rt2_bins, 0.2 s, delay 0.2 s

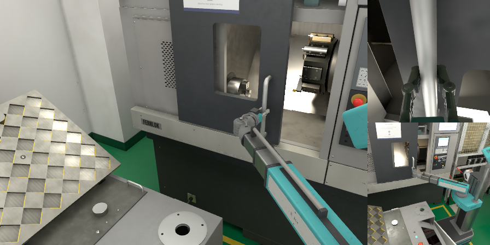R 494 -669 260, -19 -98 1, 98 -19 0, 20. Camera 58 664 1002, 49 -72 -50, -84 -53 -6

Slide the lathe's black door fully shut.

0 94 128 128 128 128 128 255
